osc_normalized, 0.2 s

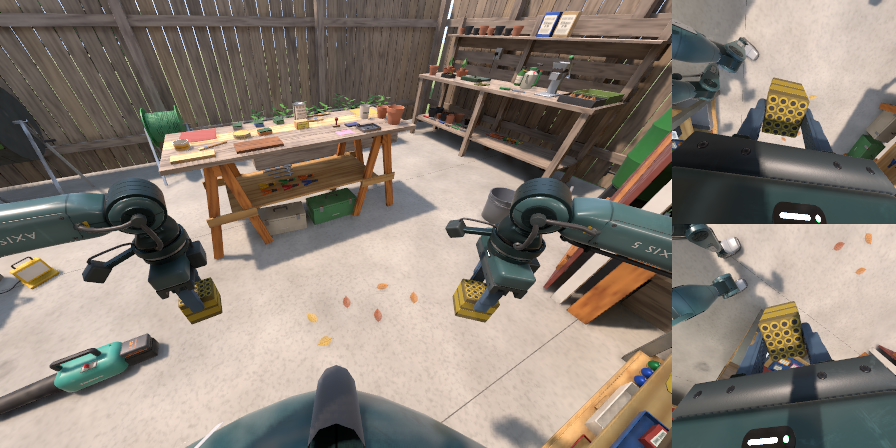R 379 -276 191, 1 0 -100, 97 -25 1, 47. L 378 272 189, 0 0 -100, 90 43 0, 47. Base. Head 0 40. Camera 115 1 586, 77 0 -64, 0 -100 0

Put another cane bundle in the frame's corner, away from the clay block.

[0.000, 0.000, 0.000, 0.000, 0.000, 0.000, 0.31, 0.000, 0.000, 0.000, 0.000, 0.000, 0.000, 0.32, 0.370, 0.002, -0.179, 0.000, 0.000]
